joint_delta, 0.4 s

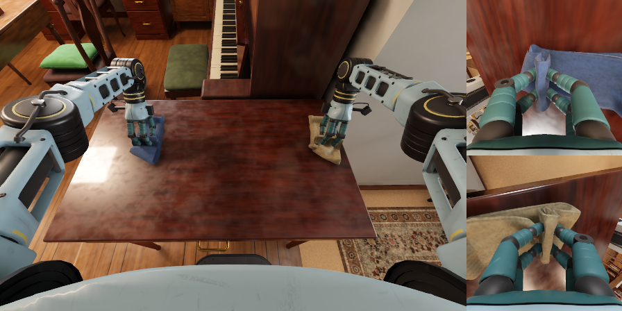R joints 82 28 -110 34 112 -95 -167, 522 -328 165, -43 7 -90, -89 13 43, 3, tips 20 -6 131, 19 13 133, -19 10 132, -19 -9 132. L joints 79 21 -105 29 -75 100 5, 521 304 163, -47 1 -88, 88 -3 -47, 3, tips 18 7 131, 19 -13 132, -19 -11 132, -19 8 131. Torso joints 688. Base. Head 0 58. Camera 124 -1 703, 53 0 -85, 0 -100 0

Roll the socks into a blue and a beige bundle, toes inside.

R487467498441494489464497t499526484i500460472m500462472r500537473 L499496498493498500502497t501475485i500540473m500538473r500466476 B500500500
